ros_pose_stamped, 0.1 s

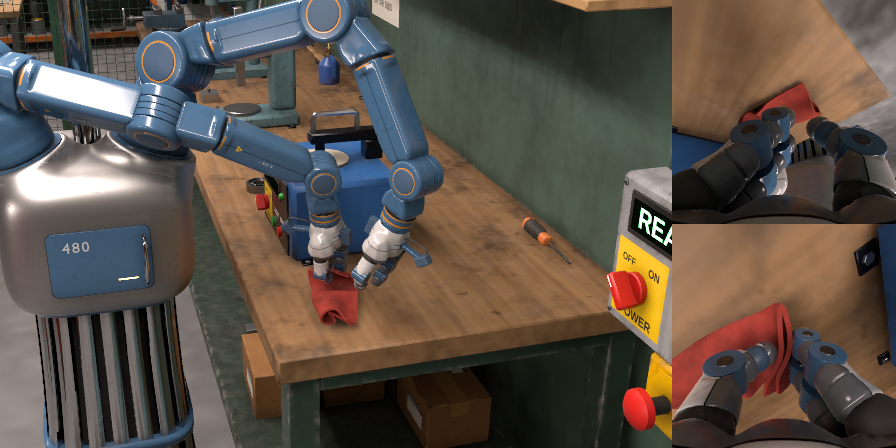R 163 434 896, -17 12 -98, -78 59 21, 10, tips 0 -18 116, 15 15 122, -15 14 122. L 317 472 955, -29 -25 -93, 65 -76 0, 10, tips 0 33 116, 15 1 115, -15 1 115. Camera 1710 8 1682, -88 25 -40, 27 96 0
right_pose: {position: {x: 0.1631, y: 0.4344, z: 0.8961}, orientation: {x: 0.444, y: -0.890, z: -0.093, w: 0.047}}
right_gripper: {position: 0.0101}
right_thumb: {thumb_x: 0.0000, thumb_y: -0.0180, thumb_z: 0.1159}
right_index: {index_x: 0.0154, index_y: 0.0152, index_z: 0.1223}
right_middle: {middle_x: -0.0154, middle_y: 0.0144, middle_z: 0.1220}
left_pose: {position: {x: 0.3166, y: 0.4717, z: 0.9545}, orientation: {x: 0.921, y: 0.337, z: -0.181, w: 0.068}}
left_gripper: {position: 0.0097}
left_thumb: {thumb_x: 0.0000, thumb_y: 0.0332, thumb_z: 0.1162}
left_index: {index_x: 0.0147, index_y: 0.0010, index_z: 0.1149}
left_middle: {middle_x: -0.0151, middle_y: 0.0009, middle_z: 0.1150}

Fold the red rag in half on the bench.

right_pose: {position: {x: 0.1604, y: 0.4355, z: 0.9016}, orientation: {x: 0.443, y: -0.889, z: -0.105, w: 0.053}}
right_gripper: {position: 0.0108}
right_thumb: {thumb_x: 0.0000, thumb_y: -0.0186, thumb_z: 0.1165}
right_index: {index_x: 0.0154, index_y: 0.0196, index_z: 0.1232}
right_middle: {middle_x: -0.0154, middle_y: 0.0189, middle_z: 0.1229}
left_gripper: {position: 0.0257}
left_thumb: {thumb_x: 0.0000, thumb_y: 0.0302, thumb_z: 0.1163}
left_index: {index_x: 0.0147, index_y: -0.0252, index_z: 0.1180}
left_middle: {middle_x: -0.0151, middle_y: -0.0262, middle_z: 0.1181}
